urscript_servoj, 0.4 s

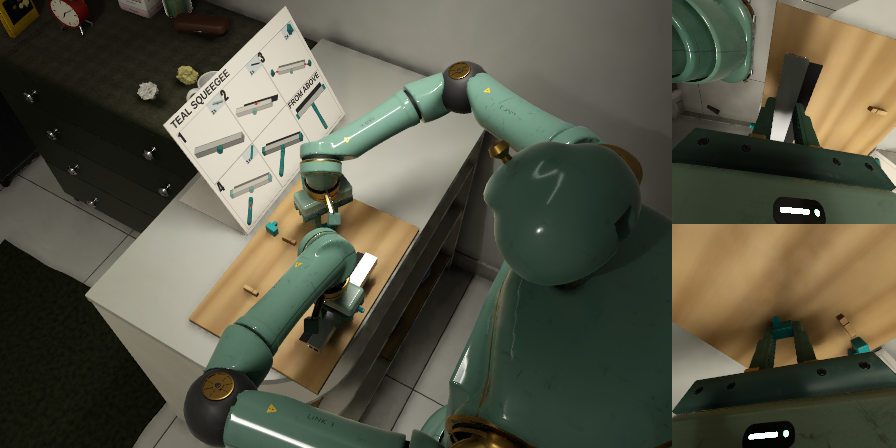R joints 91 35 -104 86 -120 85 -120, 530 -199 31, 0 0 -100, 53 85 0, 25. L joints 96 14 -103 106 112 -93 29, 399 7 86, 0 0 -100, 100 -3 0, 25. Torso joints 299. Base. Camera 131 428 1090, 29 -49 -82, -88 -48 -2
servoj([1.5843, 0.6149, -1.8083, 1.5076, -2.0957, 1.4825, -2.0859]) # right
rq_move(198) # right
servoj([1.6820, 0.2447, -1.7956, 1.8504, 1.9474, -1.6191, 0.5047]) # left
rq_move(197) # left
set_torso([0.299])
set_base([0.000, 0.000, 0.0000])

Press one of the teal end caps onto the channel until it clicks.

servoj([1.6104, 0.7389, -1.7641, 1.7688, -2.1645, 1.5705, -1.6133]) # right
rq_move(255) # right
servoj([1.6825, 0.2450, -1.7947, 1.8517, 1.9472, -1.6184, 0.5054]) # left
rq_move(255) # left
set_base([0.000, 0.000, -0.0001])
